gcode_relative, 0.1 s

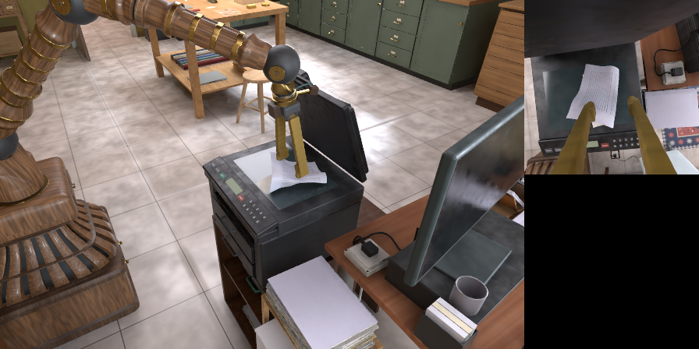R 835 -703 950, 14 3 -99, 1 -100 -3, 85. Camera 311 -1480 1585, 38 71 -59, 87 -49 -3

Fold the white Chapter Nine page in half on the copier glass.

G91 G1 X1.0 Y-0.4 Z0.6 A0.2 B0.4 C-2.0 S71.7
